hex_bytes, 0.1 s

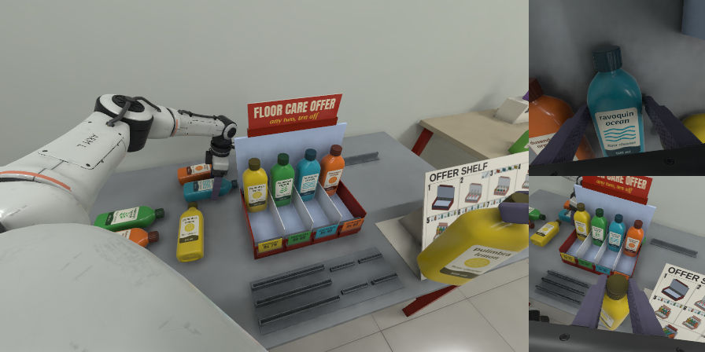R 329 205 169, -35 67 65, 88 1 47, 32. L -195 567 560, -27 96 -7, 25 0 -97, 86. Base. Head 36 42. Camera 591, 0 67 74, 100 0 0

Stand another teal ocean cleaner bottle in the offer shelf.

800800800800800800FEF8037FE805800800800531800800800800800
